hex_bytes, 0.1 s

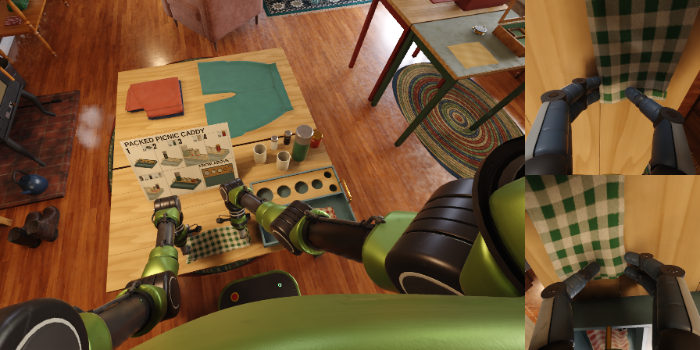R -91 1017 281, 0 100 0, -21 0 98, 34, tips 0 -26 145, 12 25 146, -12 24 147. L -309 1017 219, 0 100 0, 21 0 -98, 34, tips 0 26 145, 12 -24 147, -12 -25 146. Base. Camera 1814, 0 89 46, 100 0 0

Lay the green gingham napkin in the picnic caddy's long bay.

8027E5800800800800CC88008008008007F38008007E980080481C806800800800CAE8007EE7FF800817800800813800800800800
